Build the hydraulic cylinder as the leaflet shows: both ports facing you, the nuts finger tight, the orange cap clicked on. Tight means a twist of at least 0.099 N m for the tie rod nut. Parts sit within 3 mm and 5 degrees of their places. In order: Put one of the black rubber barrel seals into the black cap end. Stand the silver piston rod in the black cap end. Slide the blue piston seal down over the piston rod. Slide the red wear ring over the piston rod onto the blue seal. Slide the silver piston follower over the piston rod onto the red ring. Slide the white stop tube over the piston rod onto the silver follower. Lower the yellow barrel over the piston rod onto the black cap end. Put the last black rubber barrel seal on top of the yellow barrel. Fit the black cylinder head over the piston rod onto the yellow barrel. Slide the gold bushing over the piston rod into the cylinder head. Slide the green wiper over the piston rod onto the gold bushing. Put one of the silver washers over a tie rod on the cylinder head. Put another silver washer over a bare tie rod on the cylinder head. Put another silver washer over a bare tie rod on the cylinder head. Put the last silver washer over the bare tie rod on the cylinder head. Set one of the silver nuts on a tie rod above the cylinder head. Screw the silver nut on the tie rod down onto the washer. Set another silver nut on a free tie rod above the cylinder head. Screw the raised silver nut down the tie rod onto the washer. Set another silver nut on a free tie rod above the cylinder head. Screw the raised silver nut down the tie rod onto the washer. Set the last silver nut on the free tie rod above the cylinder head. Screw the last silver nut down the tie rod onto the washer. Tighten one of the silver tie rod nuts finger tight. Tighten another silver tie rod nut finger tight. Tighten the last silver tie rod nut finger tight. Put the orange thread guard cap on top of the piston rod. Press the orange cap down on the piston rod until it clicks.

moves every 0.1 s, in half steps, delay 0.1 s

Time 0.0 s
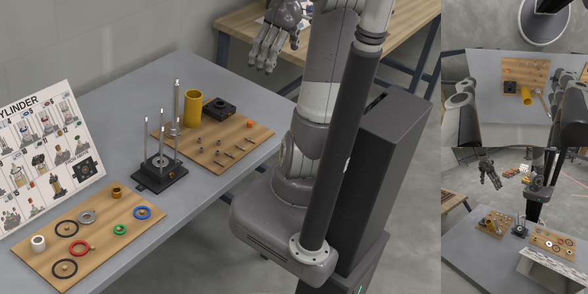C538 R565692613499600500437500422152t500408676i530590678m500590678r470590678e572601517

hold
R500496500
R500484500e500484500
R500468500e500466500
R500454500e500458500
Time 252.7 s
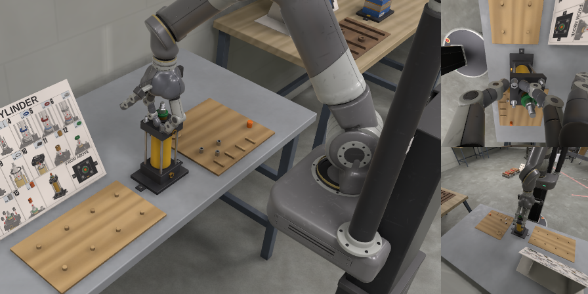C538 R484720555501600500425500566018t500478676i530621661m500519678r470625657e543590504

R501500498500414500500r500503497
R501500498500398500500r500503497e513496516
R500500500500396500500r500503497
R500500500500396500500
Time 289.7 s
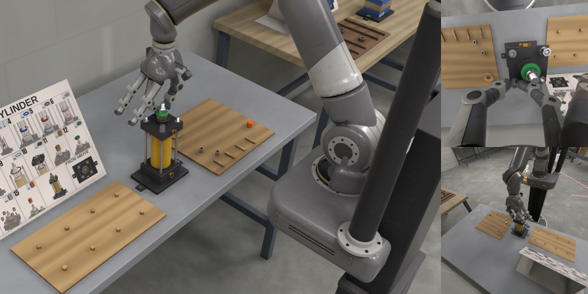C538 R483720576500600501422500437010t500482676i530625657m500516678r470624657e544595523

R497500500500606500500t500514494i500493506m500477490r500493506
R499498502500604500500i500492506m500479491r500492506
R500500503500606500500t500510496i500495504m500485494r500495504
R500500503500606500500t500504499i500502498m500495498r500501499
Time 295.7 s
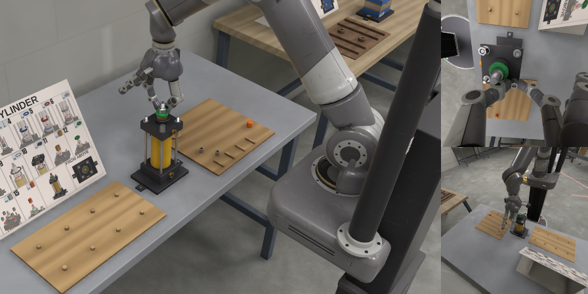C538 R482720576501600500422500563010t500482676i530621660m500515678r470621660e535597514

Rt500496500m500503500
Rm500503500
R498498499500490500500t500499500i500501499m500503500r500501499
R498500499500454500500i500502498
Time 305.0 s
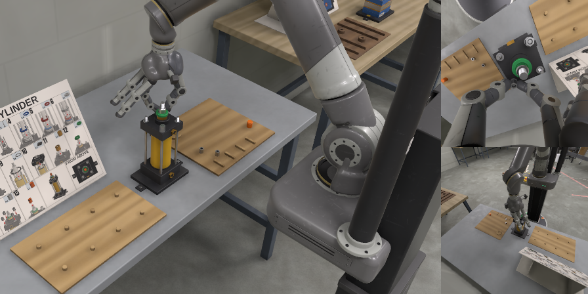C538 R482720576500600501404500473009t500482676i530623658m500514678r470624658e541595520

R502500501500604500500t500506498i500499501m500490496r500498502
R502498501500604500500t500499500i500505496m500501500r500505496e476506473
R500498500500554500500t500497500m500502500
R500500500500468500500t500496500m500503500
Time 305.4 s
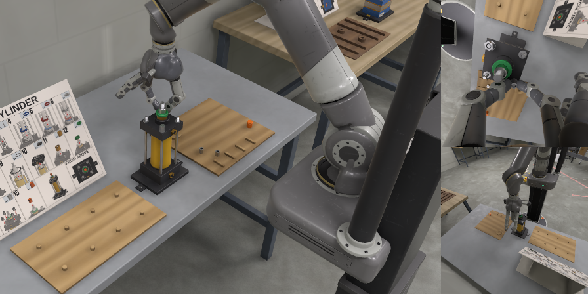C538 R482720576501600501415500553009t500482676i530620661m500514678r470619662e536597514

R502500501500412500500t500496500m500503500
R502500501500396500500
R500500497500394500500t500499500m500503500r500501499
R500498497500394500500i500501499
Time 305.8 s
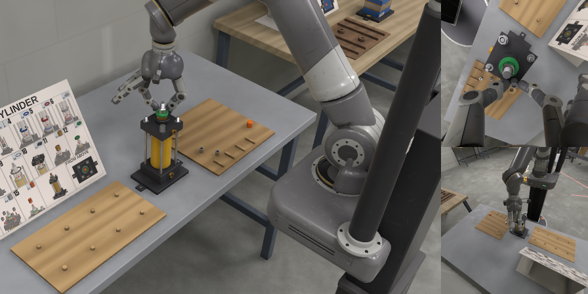C538 R482721576500600501400500506016t500478676i530623658m500518678r470623658e539596518

R500498500500396500500t500505500i500502499m500496500r500501499
R502500501500396500500m500496500r500501499
R500500500500444500500m500496500
R498500499500532500500t500499500m500495500e490502487
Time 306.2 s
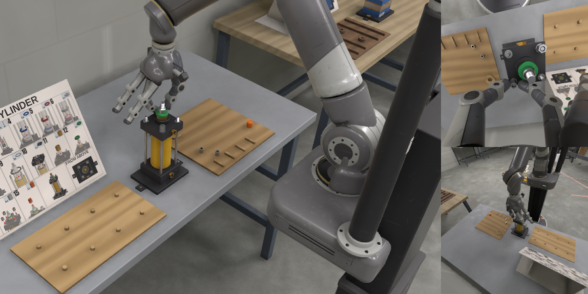C538 R483720576500600501428500431013t500480676i530625657m500516678r470624657e544595523

R498500499500590500500t500503499i500499501m500495498r500499501
R497500500500606500500t500508497i500495504m500488495r500494505
R500500503500606500500t500514494i500493506m500482491r500493506
R502500501500606500500t500515494i500493506m500482492r500492506
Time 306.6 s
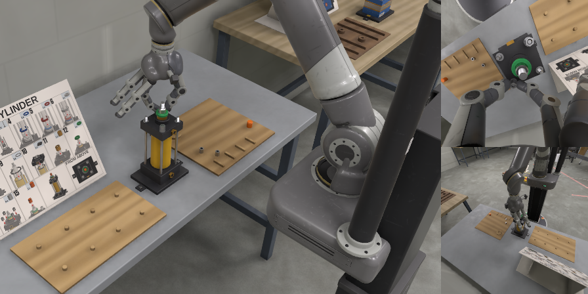C538 R482720576500600501404500473009t500481676i530623658m500513677r470623658e541596520

R502500501500604500500t500507498i500499501m500491497r500499501
R502498501500604500500t500499500i500504496m500500501r500505496e476506473
R502498501500580500500t500497500m500501500
R500500500500536500500t500496500m500502499
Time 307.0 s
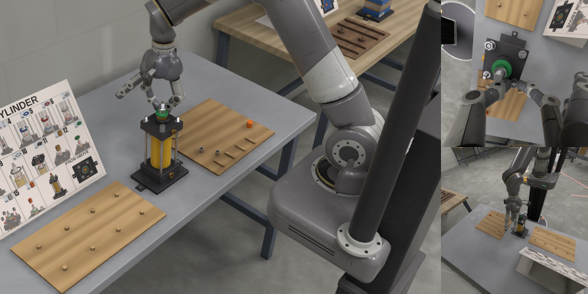C538 R482720576501600500415500553009t500481676i530619662m500514678r470619662e536597514

Rt500496500m500503499
hold
hold
R501500498500454500500t500498500
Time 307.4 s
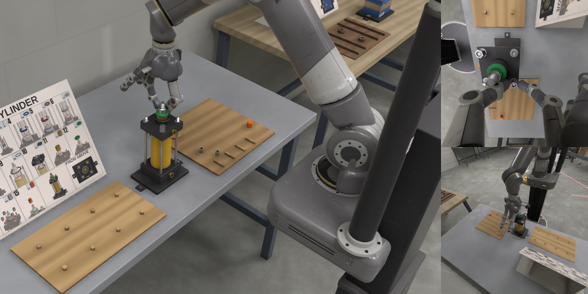C538 R482720577501600500425500566015t500478675i530623658m500517677r470623659e535597513

R500500497500408500500
R500500500500396500500t500500501i500501500m500501500
R500500500500396500500t500501500m500502500r500501499
R500500500500396500500i500501500m500502501r500502498
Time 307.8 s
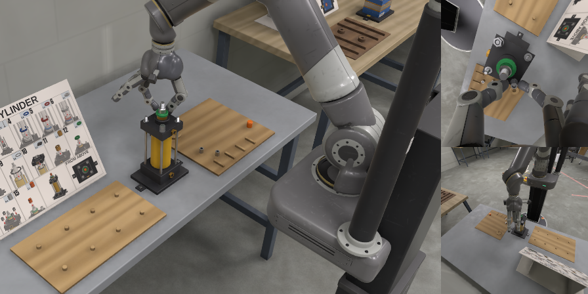C538 R482721576501600501401500516018t500476676i530624658m500518677r470623659e538596517

R501500498500396500500t500504500m500498501
R501500498500396500500t500505500m500497501e517496517
R501500498500410500500t500505500i500501499m500495500
R500500500500486500500t500505500m500495500
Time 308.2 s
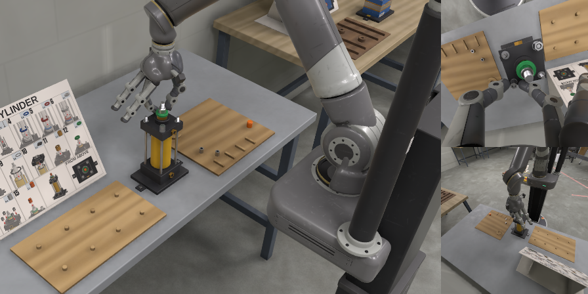C538 R483721576500600501421500439015t500479676i530624658m500517678r470624657e543595522

R499500502500568500500t500499500m500495500
R497500500500602500500t500503499m500495498
R500500500500606500500t500508497i500495505m500487494r500494505
R502500501500606500500t500515494i500493506m500481491r500493506
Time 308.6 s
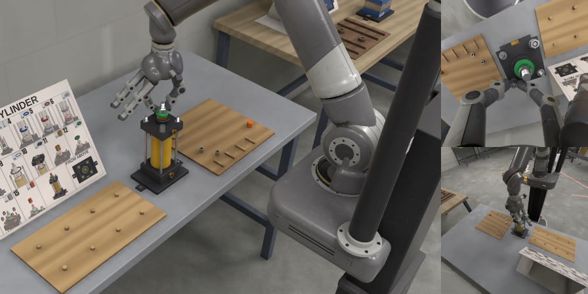C538 R482721576500600501407500464010t500480676i530625657m500514679r470625657e542595521

R502498501500604500500t500511495i500495504m500485493r500495504e476506473
R502498501500604500500t500502499i500502498m500495498r500502498
R502498501500590500500t500497501i500506495m500501501r500505495
R500498500500514500500t500496500m500502500r500505496
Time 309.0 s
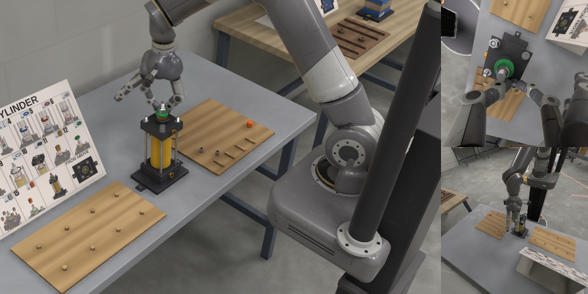C538 R482721576501600501410500543008t500482676i530619661m500514678r470619661e536597515

R500500500500432500500t500495500m500503500
R500500500500400500500t500495500m500504499
R501498498500394500500t500498500m500503500
R501498498500394500500m500503500
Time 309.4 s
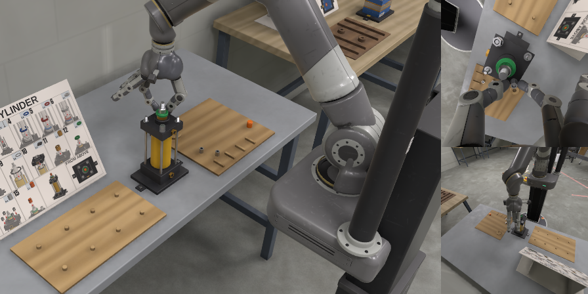C538 R482721576501600501401500517016t500477676i530625657m500517678r470624657e538596517

R500500500500396500500t500505500m500496500
R500500500500396500500m500495500e517498517
R501500498500410500500t500505500m500495500
R501500498500486500500t500505500m500495500r500501499
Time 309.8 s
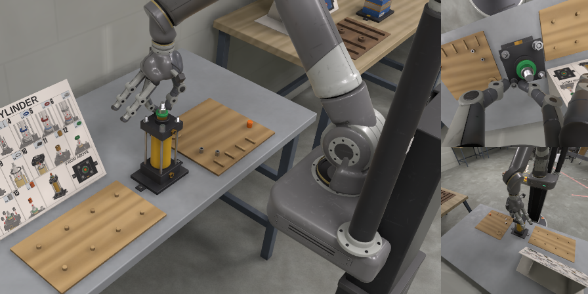C538 R482720576500600501421500438013t500479676i530625657m500516678r470624657e543595522

R499500502500568500500t500503499m500495498r500499500
R497502500500602500500t500507497i500497503m500487494r500495504
R500500500500606500500t500512494i500493506m500480490r500493506
R502500501500606500500t500514494i500491508m500480490r500492506
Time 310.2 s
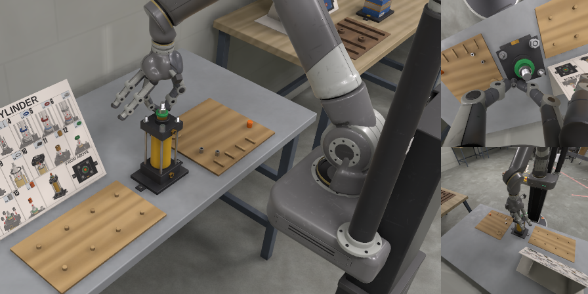C538 R482721576500600501407500463009t500481676i530624657m500513678r470622658e542595521

R502498501500604500500t500510496i500495504m500485493r500495503e476504473
R500498500500604500500t500503499i500502498m500495498r500502498
R500498500500590500500t500498500i500506495m500501500r500506496
R500498500500514500500t500497500m500502500
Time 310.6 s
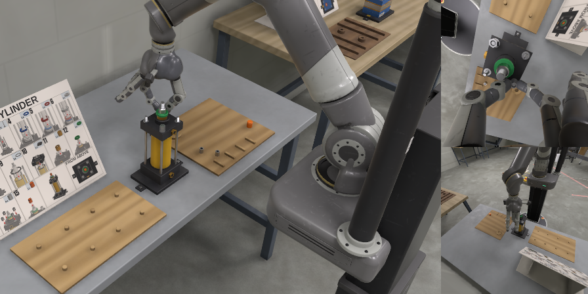C538 R482721576501600501410501543008t500482675i530615665m500513677r470616663e536597515

R500500500500432500500t500496500i500506495m500503500
R501500498502400501500t500496500m500503500
R501500498500394500500
R501498498500394500500t500499500m500502500
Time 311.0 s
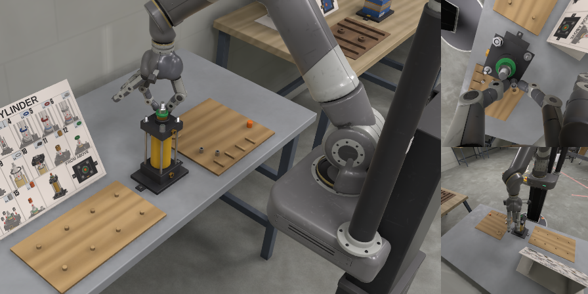C538 R482721576500600501401500516015t500478676i530623659m500517678r470621660e539596517

R500498500500394500500t500504500i500502498m500496500r500503497
R501500498500396500500
R501500498500412500500t500504500e513500513
R500500500500486500500t500504500m500496500
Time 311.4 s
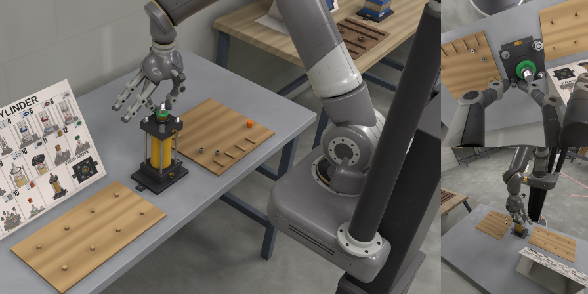C538 R483720576499600501421500438012t500479676i530623659m500515678r470623658e544595523

R499500502500566500500t500502499i500502498m500495498
R499500502500602500500t500507497i500499501m500487494r500496504
R499500502500608500500t500512495i500495504m500480491r500493506
R502500501500606500500t500513495i500492507m500480491r500493506
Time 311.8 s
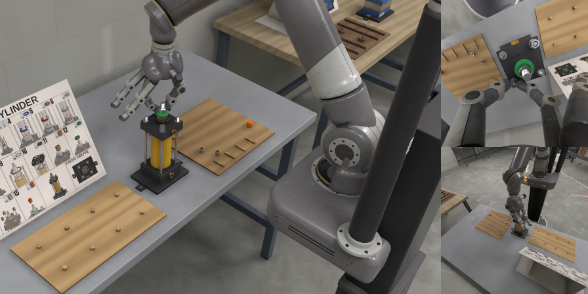C538 R482720576500600501407500463009t500481675i530622660m500513677r470624658e542595520

R502500501500604500500t500509497i500494505m500486494
R502498501500604500500t500503499i500502499m500495498r500502498e476506473
R502498501500596500500t500498500i500506495m500501500r500505496
R500500500500558500500t500497500i500505496m500502500
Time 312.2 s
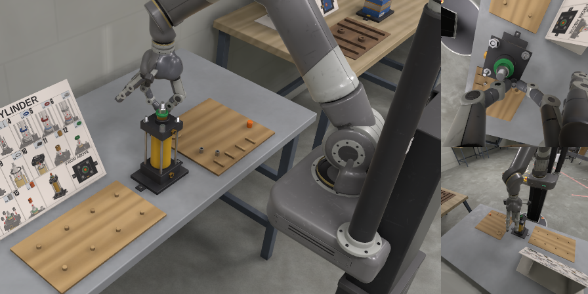C538 R482720576501600501410500544008t500482675i530616664m500513677r470618663e537597515

R502500501500520500500t500496500m500503500
hold
Rt500499500
R498498499500490500500i500502498m500503500r500501499
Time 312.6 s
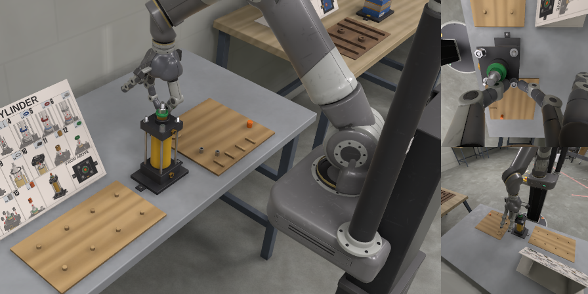C538 R482721577501600501425500566015t500478675i530621661m500516678r470623659e535597513

R498500499500454500500
R501500498500414500500
R501500498500398500500i500503497
R500500500500396500500i500505496r500501499
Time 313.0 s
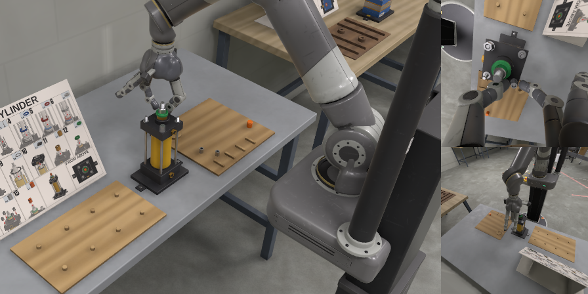C538 R482721576501600501407500536018t500478675i530620662m500519678r470623658e537596516

R498500499500394500500m500501500
R500500497500396500500t500503500m500497500r500501499
R501500498500396500500t500504500m500496500e517496517
R503500500500410500500
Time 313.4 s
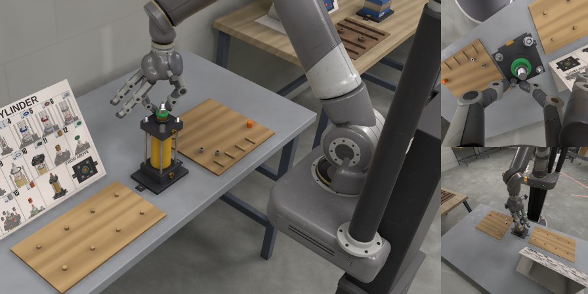C538 R482721576500600501410500456017t500478675i530622659m500519678r470624657e542595521

R500500500500486500500t500499500m500496500
R499500502500568500500m500496500
R497500500500602500500t500503499m500496499r500499501
R500500500500606500500t500509497i500499501m500489495r500494505
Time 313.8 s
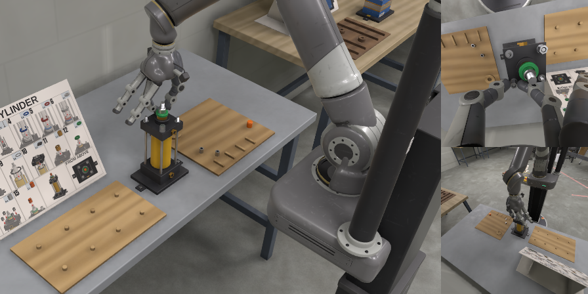C538 R483720576500600501417500445012t500479676i530622659m500515678r470625657e543595522

R502500501500606500500t500514495i500495504m500483492r500493506
R502500501500606500500t500510496i500495504m500486493r500495504e476506476
R502498501500604500500t500502499i500501500m500496498r500502498
R502498501500588500500t500497501i500504496m500501501r500505496
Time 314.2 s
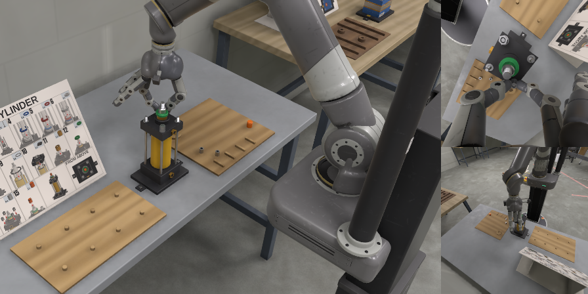C538 R482721576501600501403500525008t500482675i530618663m500513677r470619662e538596517

R500498500500514500500t500496501m500502501r500505496
R500500500500434500500t500495500m500503500
R500500500500398500500
R501500498500394500500t500500499
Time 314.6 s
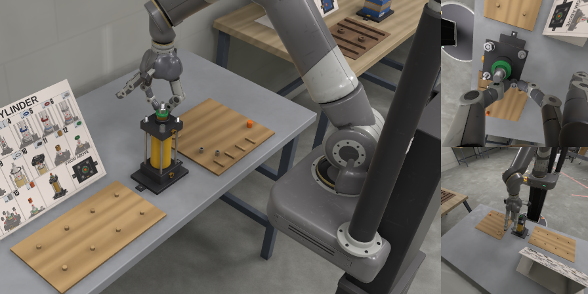C538 R482721576501600501407500537014t500479676i530617663m500516678r470623658e537596516

R500498497500394500500t500501500i500506495m500502500e519496518
R501498498500396500500t500503501i500508493m500497501r500501499
R501500498500396500500t500503501
R500500500500410500500t500504500m500495500
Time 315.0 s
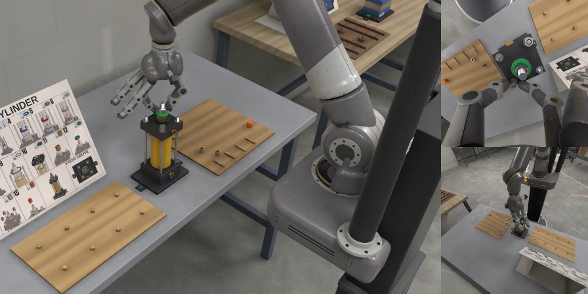C538 R482720576500600501410500456016t500478675i530620661m500518678r470624658e542595521

R500500500500486500500t500505500m500494500
R500500500500568500500t500502499m500496498
R499500502500600500500t500507497i500500499m500487494r500495504
R499500502500606500500t500512495i500496503m500480491r500493506e475506474
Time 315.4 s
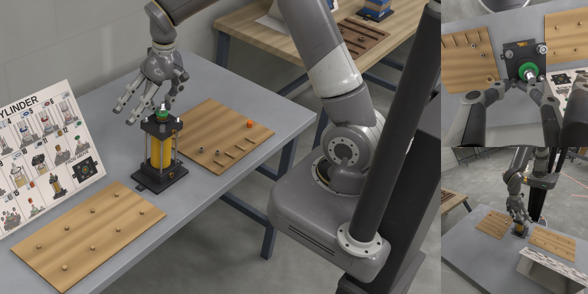C538 R483720576500600501416500445010t500481676i530622660m500514679r470624657e543595522

R500500503500606500500t500514494i500493505m500479490r500492506
R502498501500606500500t500510496i500497502m500484493r500496503
R502498501500604500500t500503499i500504497m500495498r500502499
R502498501500588500500t500499500i500509493m500501500r500505496
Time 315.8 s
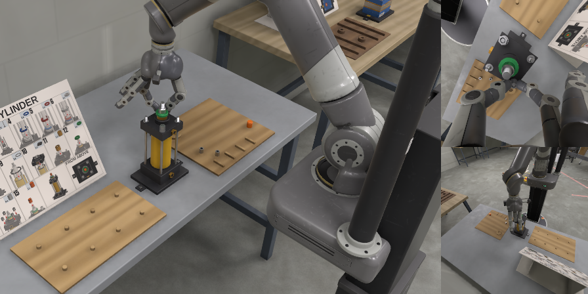C538 R482721576501600501403500525007t500482675i530610669m500513678r470616663e538596517

R500498500500514500500t500497500m500502500
R500500500500432500500t500496500m500503500
R500500500500398500500t500496500m500503500r500500499
R501500498500394500500r500500499e518494519
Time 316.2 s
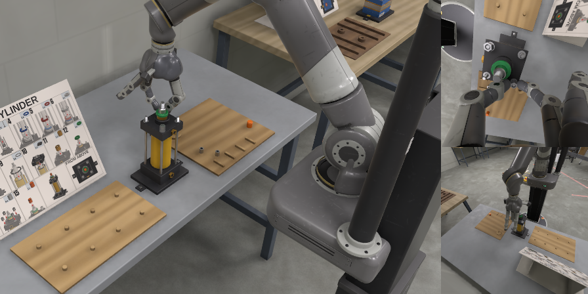C538 R482720576501600501407500536013t500479676i530616665m500516678r470617664e538596516

R500500497500396500500t500501500m500503500r500500499
R500500497500396500500t500504500i500509492m500495500r500511491
R502500501500396500500
R502500501500410500500t500504500
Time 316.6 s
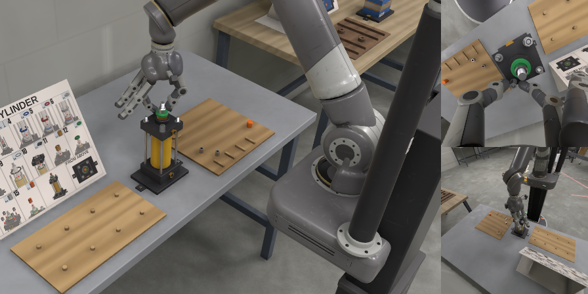C538 R482721576500600501410500456016t500478676i530617664m500518678r470614666e542595521

R500500500500486500500t500504500m500499499
R500500500500566500500t500504498i500504497m500491496r500500499
R498500499500600500500t500509496i500499500m500483492r500496503
R500500500500606500500t500513494i500495504m500477489r500493506e476504473
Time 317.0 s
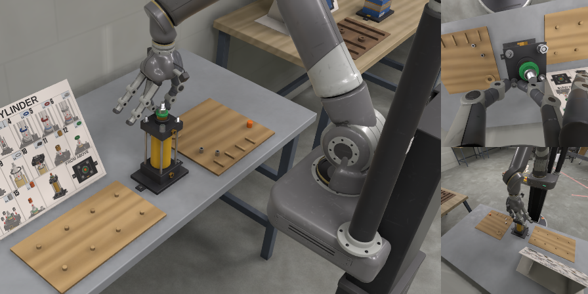C538 R483721576500600501417500445010t500481676i530621660m500515678r470624658e543595522

R502498501500606500500i500492506m500479491r500492506
R502498501500606500500t500509497i500495504m500484494r500495504
R502498501500604500500t500503499i500501499m500495498r500502498
R502498501500596500500t500499500i500505496m500501500r500506495
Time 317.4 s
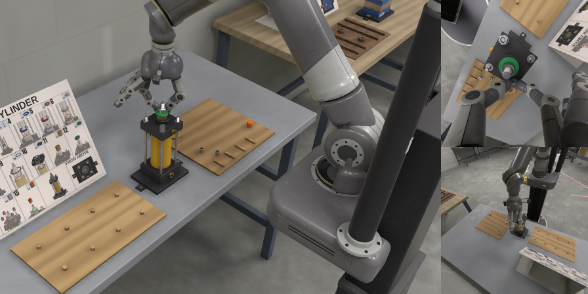C538 R482721576501600501403500524007t500482675i530615665m500513678r470615664e538596517

R500498500500560500500t500498500m500502500
Rt500496500m500503500
Rt500497500
hold
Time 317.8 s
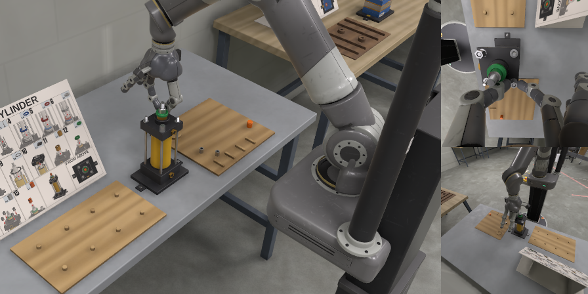C538 R482720577501600500425500566012t500480675i530619661m500515678r470621660e536597514

R501500498500492500500t500498500
R501500498500454500500
R500500500500414500500
R500500500500398500500t500501500i500502498m500502500r500501499
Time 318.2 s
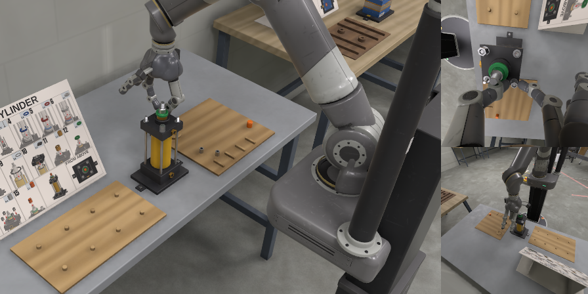C538 R482720576501600501415500553016t500477675i530619661m500517678r470621660e537596515

R500500500500396500500t500501500i500504497m500503500r500502498e517496517
R501500498500396500500i500504497r500503498
R500500497500396500500t500503500i500503497m500496500r500503498
R500500500500396500500t500504501i500501499
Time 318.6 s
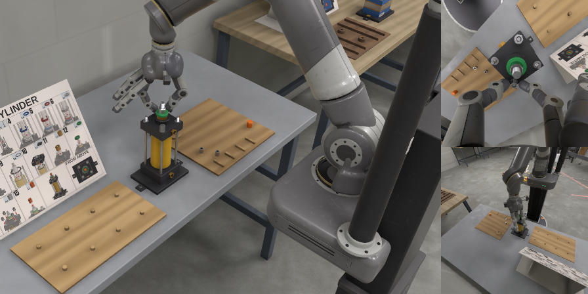C538 R482721576500600501403500475018t500478675i530624658m500519678r470624658e541595520

R503500500500410500500m500495500
R500500500500488500500t500501500m500495500
R498500499500568500500t500503499m500495498r500499501
R497500500500600500500t500508496i500499501m500487494r500496503
